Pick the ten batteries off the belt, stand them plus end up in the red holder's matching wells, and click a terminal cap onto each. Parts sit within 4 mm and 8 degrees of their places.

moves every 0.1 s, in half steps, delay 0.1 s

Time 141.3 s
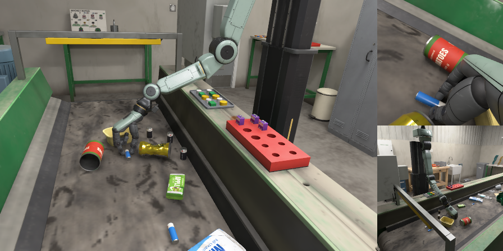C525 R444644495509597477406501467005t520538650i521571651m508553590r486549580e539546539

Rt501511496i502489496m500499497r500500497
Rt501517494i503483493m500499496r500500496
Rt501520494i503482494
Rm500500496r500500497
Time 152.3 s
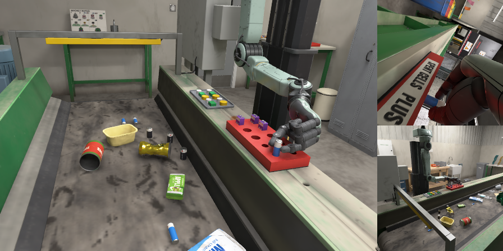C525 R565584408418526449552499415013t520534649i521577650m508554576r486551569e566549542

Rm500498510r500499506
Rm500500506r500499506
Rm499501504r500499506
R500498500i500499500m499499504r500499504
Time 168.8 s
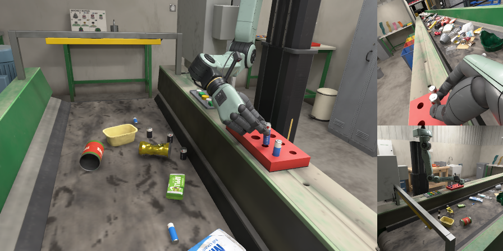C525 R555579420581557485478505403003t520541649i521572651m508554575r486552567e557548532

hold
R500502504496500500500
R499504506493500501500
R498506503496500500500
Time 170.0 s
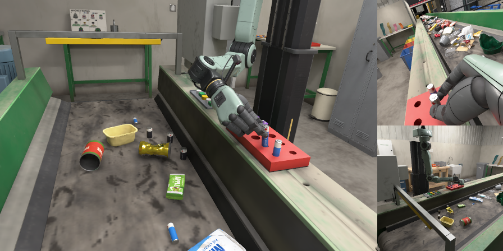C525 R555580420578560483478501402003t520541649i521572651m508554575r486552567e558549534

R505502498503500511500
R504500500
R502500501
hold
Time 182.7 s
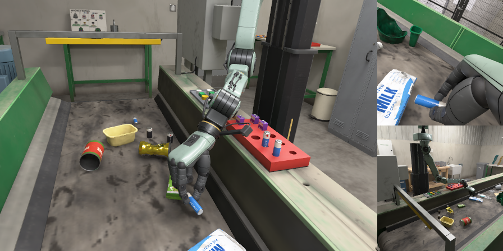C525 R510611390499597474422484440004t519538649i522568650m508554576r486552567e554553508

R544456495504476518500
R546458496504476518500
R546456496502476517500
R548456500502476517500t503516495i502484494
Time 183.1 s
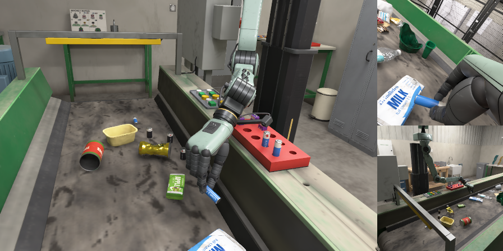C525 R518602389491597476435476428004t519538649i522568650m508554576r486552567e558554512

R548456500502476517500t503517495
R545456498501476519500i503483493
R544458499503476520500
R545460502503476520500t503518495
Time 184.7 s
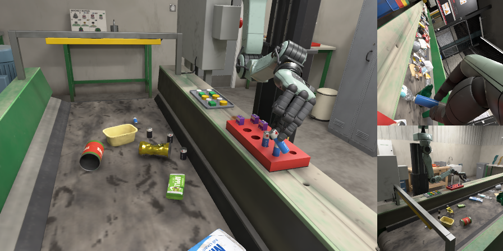C525 R559568394453577458519463409004t520538649i522568650m508555575r486552567e567559527

R542482519502480522500
R540484518503480523500t502510498i501491497
R538490521502480524500t502508498i501492497
R534492526502482524500
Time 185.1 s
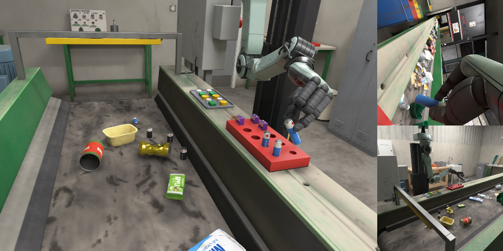C525 R568564398446569451540470413005t520537649i522568650m508555575r486552567e567559532

R530496528505482524500
R527500529505482524500
R525502530504484525500t501510497i502491497
R522504531505486524500t500509498i501492498
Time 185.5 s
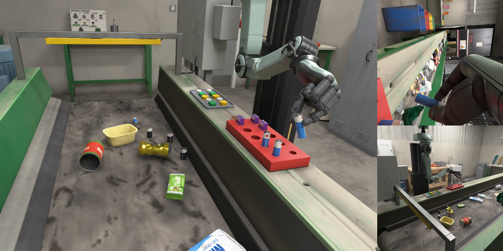C525 R574563404440559446556482419005t521537649i522568650m508555575r486552567e567560537

R517508528504486521500
R511512525505488519500t501508498
R506518517504492514500
R503522511502494508500
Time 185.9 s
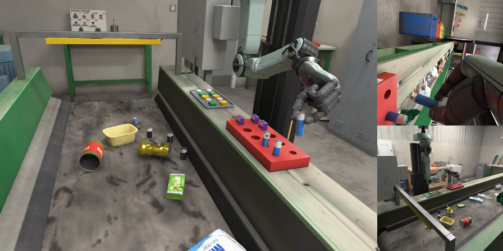C525 R576565410437552442565493424005t520537649i522569650m508555575r486552567e566560542

R501526507502498505500
R501528503
R500528500500500500500
R497530501
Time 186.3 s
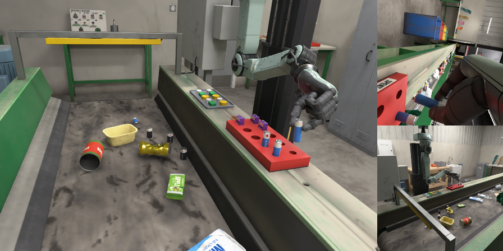C525 R577572410437551442565495425005t521537649i522569650m508555575r486552567e565560545

R497526501
R499524502
R502516501
R502510501
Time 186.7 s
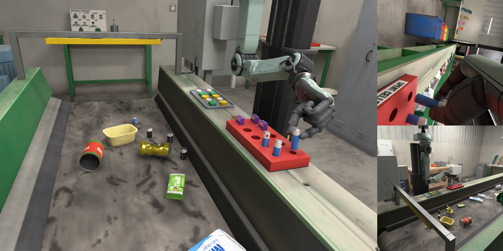C525 R576577411437551442565495425005t521537649i522569650m508555575r486552567e565560546

hold
hold
hold
R501504503503498502500
R503506504507498504500
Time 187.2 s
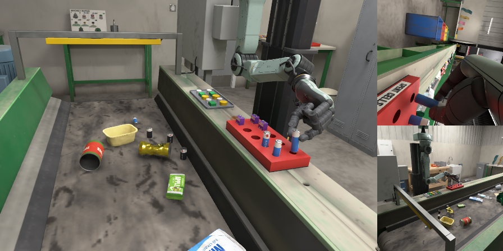C525 R576577411437551442566496425005t521537649i522569650m508555575r486552567e565560546

R502506501505498503500
R500504500t500508498
R500504500
R499506502
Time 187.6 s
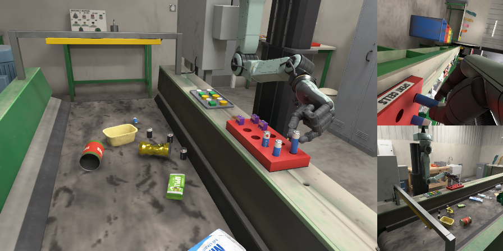C525 R577579411436552443567499426005t520537649i522569650m508555575r486552567e565560546

R498504499
hold
R498502499499500502500
R499504502498500503500
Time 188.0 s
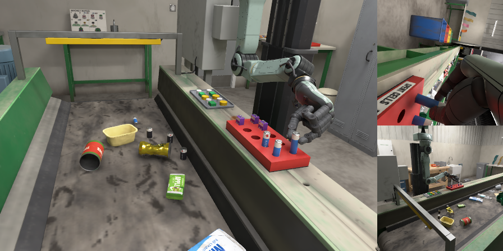C525 R577579411436551442567499425005t520538649i522569650m508555575r486552567e565560546

R501506503497500505500
R503506504494500506500
R504508505493500508500
R504508505493500508500
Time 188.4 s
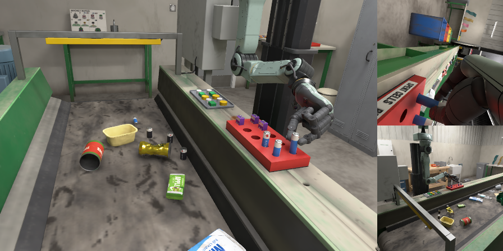C525 R577581411434546441567500425005t520538649i522569650m508555575r486552567e564560547

R503504502495500504500t500510497i502489496
Rt500508498i501491497
hold
hold
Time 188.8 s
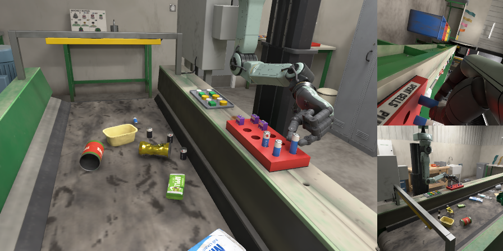C525 R577581411433543440567499425005t520537649i522568650m508555575r486552567e564560548

R502502501499500502500
R502506501498500503500
R502508501
R502510501499500502500
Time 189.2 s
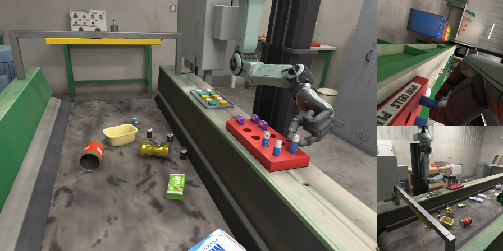C525 R578582412432542439567500425005t520537649i522568650m508555575r486552567e564560548

R502510501
R499508502
R499504502
R500504500
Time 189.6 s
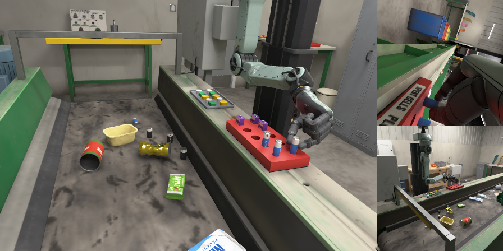C525 R578584412432541439567500425005t520537649i522568650m508555575r486552567e564560548

hold
hold
hold
Rt500504499i501496499
Rt501500500i500499500
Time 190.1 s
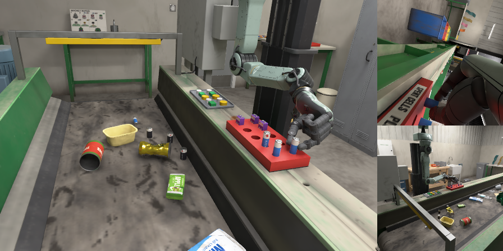C525 R578584412432541439567500425005t520537649i522568650m508555575r486552567e564560548

Rt500499500i500501500
hold
Rt500499500i500501500
Ri500501500
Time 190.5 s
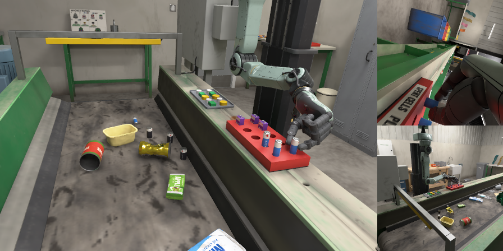C525 R578584412432541439567500425008t520535649i522570650m508555575r486552567e564560548

Rt500495500i499505500m500500501r500500501
Rt500493500i499510500m500500502r500498505
Ri499510500m500499505r500499506
Rt500499500m500498509r500499506
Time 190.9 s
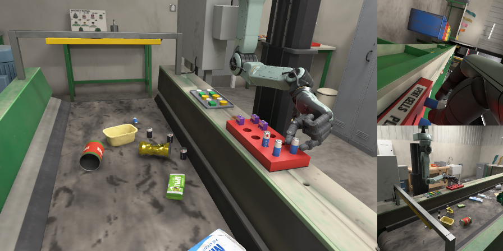C525 R578584412432541439567500425017t520530649i521577650m508554577r486551570e564560548

Rm500499505r500499506
Rt500502500m500498505r500498505
R500498500m500499505r500498504
R501492503
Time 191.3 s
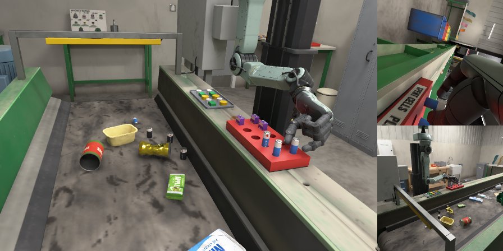C525 R578584412432541439567500425017t520530649i520581650m508552585r487549578e564560548

R504484505
R506478506m499501502r500500501
R508472507
R510468508
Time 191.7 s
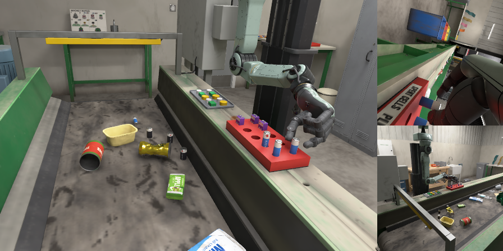C525 R579580413432541439567500425017t520531649i520581650m508552589r487548580e563560548

R506476506
R503488502
hold
hold
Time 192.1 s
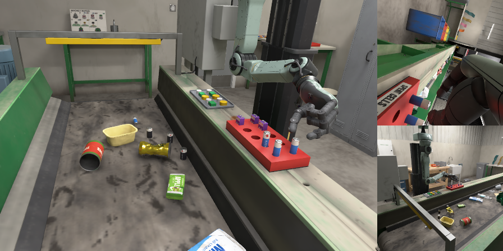C525 R580576414432541439567500425017t520531649i521582650m508552589r487548580e564560548

hold
R495494502498502499500
R488488505499504497500
R476482510503506495500
R463476516504510493500
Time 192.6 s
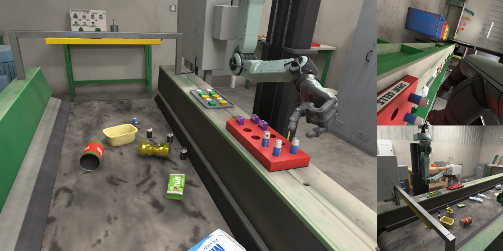C525 R578574414432542441565499424017t520531649i521582650m508552589r487548580e563560549

R448474524504514489500
R438478529506518485500
R430484534507522483500
R428488538510524483500
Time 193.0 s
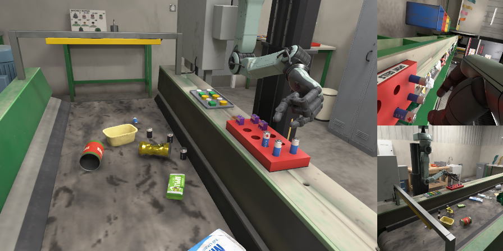C525 R564570422430553452554495416017t520531649i521582650m508552589r487548580e563560553

R428494538510524483500
R429500536510524483500
R430506539511524484500
R429510541511524484500
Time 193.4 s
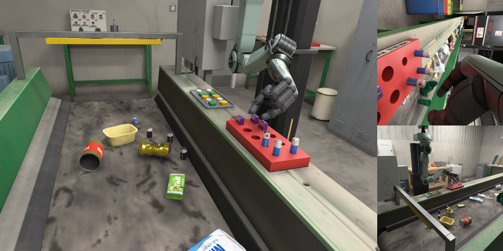C525 R550570430431565467540496408017t520531649i521582650m508552589r487548580e564560556

R429512541511524484500
R432514540511522484500
R432518540513522484500
R433522543514524483500
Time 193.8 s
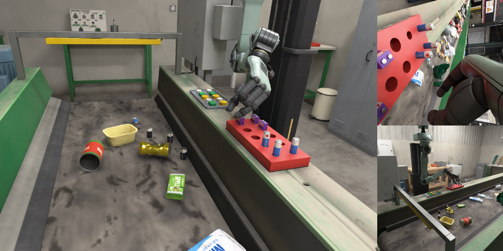C525 R534573440437576485523500403017t520531649i521582650m508552589r487548580e566560556

R433524545512524482500
R433526545511522484500
R434528548511522484500
R438528550510522483500
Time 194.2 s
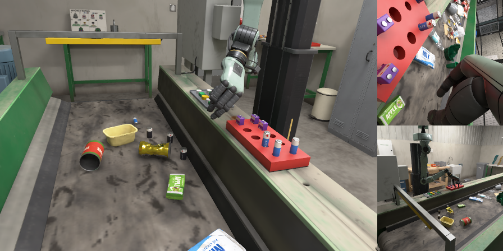C525 R518580452449586504505508400017t520531649i521582650m508552589r487548580e568560554

R440528554509522484500
R441526556509522484500
R443526557507522483500
R445528557504522484500
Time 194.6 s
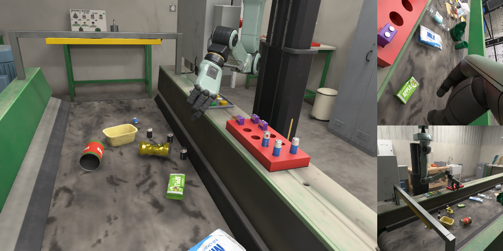C525 R507586464461591515492513401017t520531649i521582650m508552589r487548580e570560552

R447530558503522486500
R446530559503522486500
R445530561503522486500
R445528561501522487500
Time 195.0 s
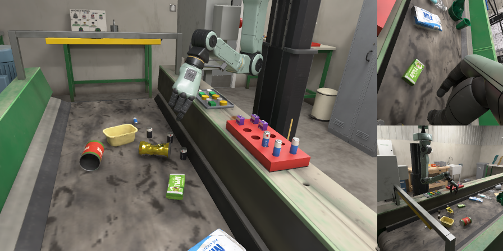C525 R495593477476595522477517404017t520531649i521582650m508552589r487548580e570560550

R449528563499522486500
R451528564499522486500
R451528562498522487500
R453528563497522489500
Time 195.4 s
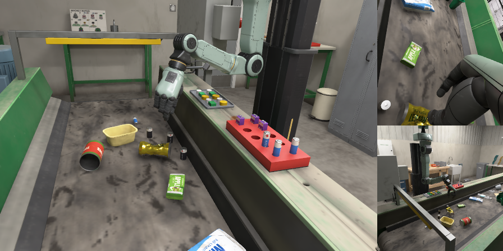C525 R484599491492597524463519409017t520531649i521582650m508552589r487548580e568560547

R453528568496522491500
R454530570494520490500
R455530569494520490500
R455530569493522492500
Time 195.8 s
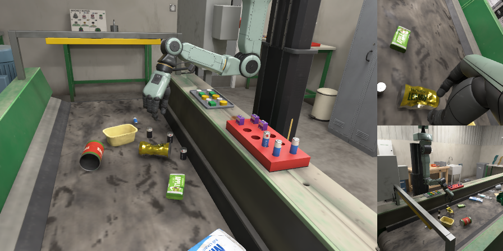C525 R474606507504598519451519415017t520531649i521582650m508552589r487548580e564560545

R457530570493522492500
R458528571492522493500
R461528574490522494500
R462528577490520494500
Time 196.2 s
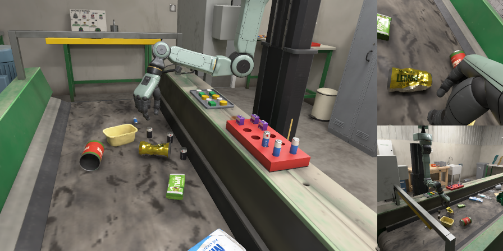C525 R464614524515599508436516425017t520531649i521582650m508552589r487548580e557560545

R463528575491520495500
R465526575490522497500
R465524575488522498500
R464524576488522498500
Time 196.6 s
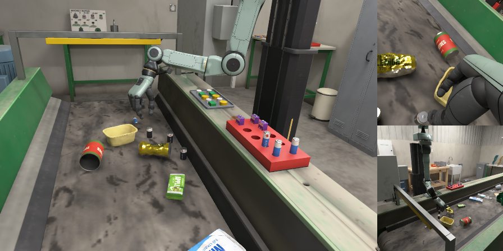C525 R457619538519598498427512433017t520531649i521582650m508552589r487548580e549559548

R463522578489522499500
R464522576489522499500
R466524577488522500500
R466526577488522500500
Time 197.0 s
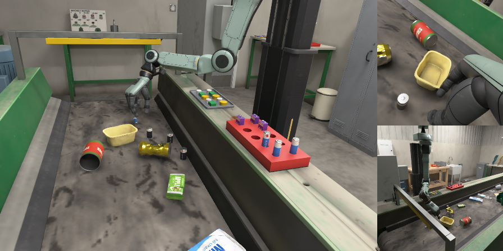C525 R449624555519597484416508446017t520531649i521582650m508552589r487548580e540557555

R467524575490524501500
R466524573492524502500
R472526567492520502500
R478526559492518502500
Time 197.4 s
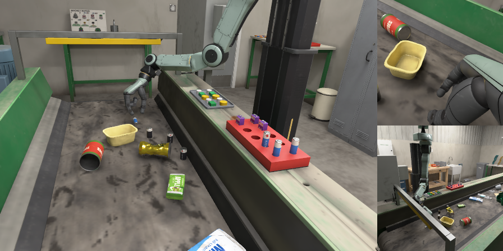C525 R441631573514595471407502462017t520531649i521582650m508552589r487548580e531552565

R486526545496514503500
R493526528499510502500
R498520515
R498510508500502500500
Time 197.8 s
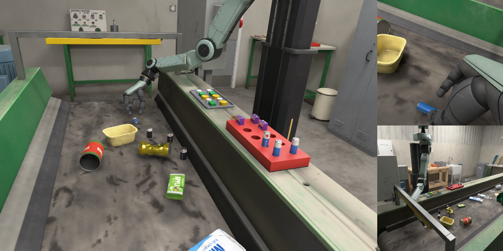C525 R439636580511594467405501469017t520531649i521582650m508552589r487548580e526549570

R499504502500502500500
R500502500
hold
hold
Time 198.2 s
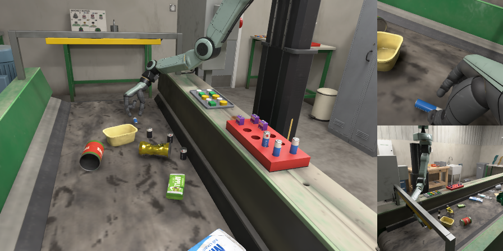C525 R438637581511594467404501470017t520531649i521582650m508552589r487548580e526549570

R500508500
R499514502
R499516502
R499518502
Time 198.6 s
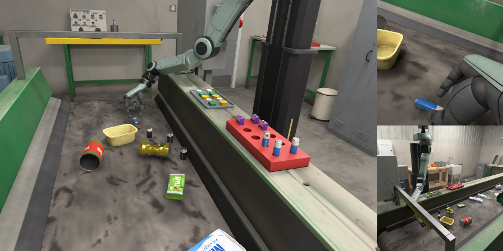C525 R438640581511594467405501470017t520531649i521582650m508552589r487548580e524548571

R502516501
R503514499
R500512500
R498510499
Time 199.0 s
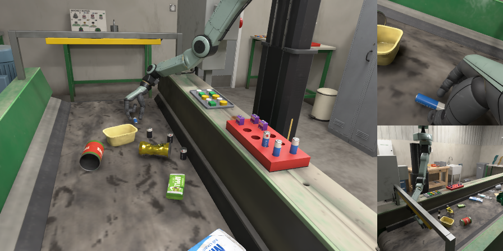C525 R439643581511594467405501470017t520531649i521582650m508552589r487548580e522547573

R498506499
R500504500
hold
hold
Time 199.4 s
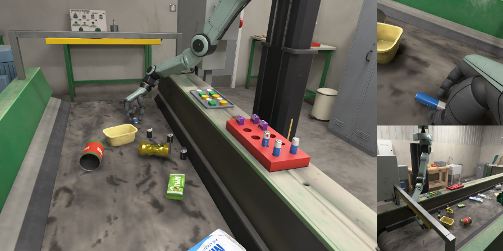C525 R438644581511594467405501470017t520531649i521582650m508552589r487548580e521546574

Rt500503500i500497500
Rt499506500i500493500
Rt499506500
Rt500506500i501493500
Rt500506500i501493500
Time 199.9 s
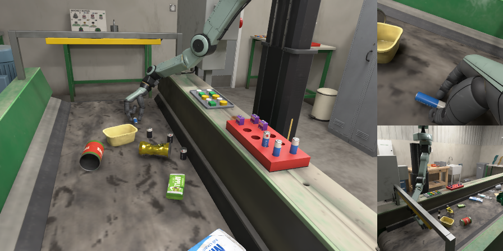C525 R438644581511594467405501470008t519537649i521575651m508552589r487548580e521546573

Rt500506500i501493500
Rt500502499i500497499
Rt501508497i501491497m500500498r500500498
Rt501515494i502485494m500500496r500500496
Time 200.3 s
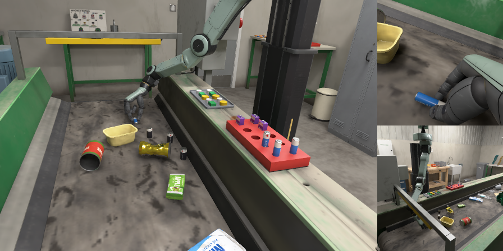C525 R438644581511594467405501470004t519539649i521571651m508553589r487548579e521546573

Rt502519493i503482493
Rm500500496r500500496
Rm500500496r500500497
Rt502518495r500500497
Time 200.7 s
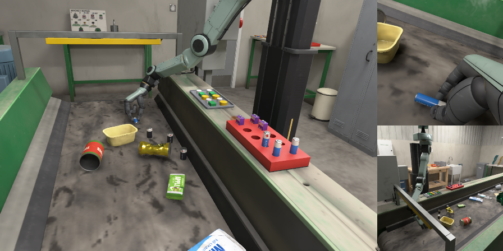C525 R438644581511594467405501470002t519540648i521570650m508553585r487548575e521546573

Rm500500496r500501497
hold
Rm500500496r500501497
hold
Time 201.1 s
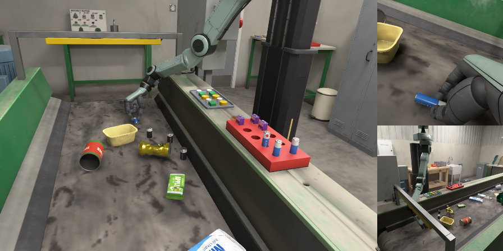C525 R438644581511594467405501470002t519540649i521570650m508553580r487549571e521546573

Rm500500497r500501497
R500498500
R500494500t503518494m500501498r500502498
R500490500
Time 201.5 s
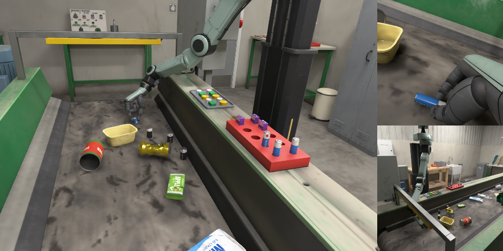C525 R438644581511594467405501470002t519540649i521570650m508553577r486550568e522546573

R500486500
R500482500
R500480500
R500480500
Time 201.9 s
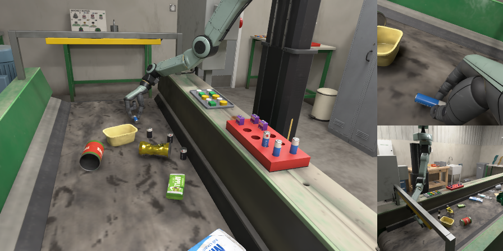C525 R438640581511594467404501470003t519540649i521570650m508554576r486552567e524548571

R500480500
hold
R500496500
hold
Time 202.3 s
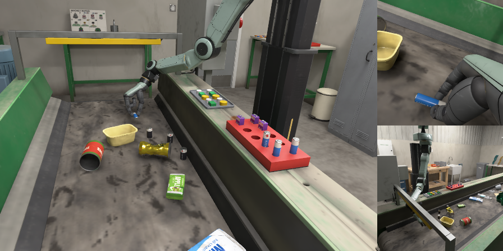C525 R438637581511594467405501470003t519540649i521570650m508554576r486552567e526549571

hold
R501494498
R501486494502498501500
R503476486502496501500
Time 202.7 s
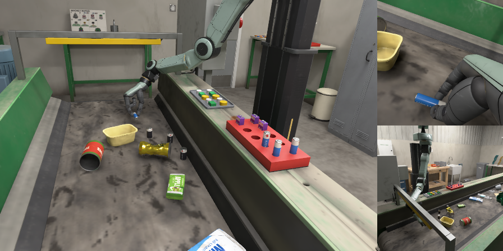C525 R438636580511594468405501470003t519540649i521570650m508554576r486552567e527550570

R505466478503492499500
R510464462505486498500
R515468444510482499500
R521472429512478500500
